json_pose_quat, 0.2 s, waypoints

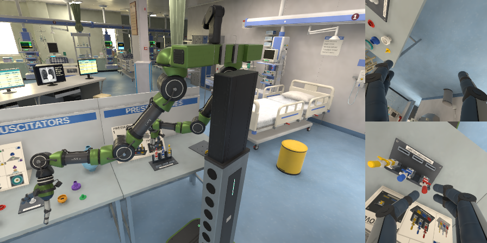R 508 30 932, 0 1 -100, -37 93 1, 27, tips 0 -22 145, 12 22 146, -12 21 147. L 320 820 986, 18 44 -88, -89 -30 -34, 126, tips 0 75 145, 12 -73 147, -12 -73 147. Base. Camera -603 794 1717, 67 -63 -39, -68 -73 2
{"right": {"position": [0.508, 0.030, 0.932], "rotation": [0.000, 0.191, -0.982, -0.004], "gripper": 0.027, "thumb": [0.000, -0.022, 0.145], "index": [0.012, 0.022, 0.146], "middle": [-0.012, 0.021, 0.147]}, "left": {"position": [0.320, 0.820, 0.986], "rotation": [0.242, -0.803, 0.542, 0.049], "gripper": 0.126, "thumb": [0.000, 0.075, 0.145], "index": [0.012, -0.073, 0.147], "middle": [-0.012, -0.073, 0.147]}, "base": [0.000, 0.000, 0.000]}

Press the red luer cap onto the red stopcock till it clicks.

{"right": {"position": [0.503, 0.043, 0.934], "rotation": [0.001, 0.191, -0.982, -0.001], "gripper": 0.023, "thumb": [0.000, -0.018, 0.144], "index": [0.012, 0.020, 0.146], "middle": [-0.012, 0.019, 0.146]}}
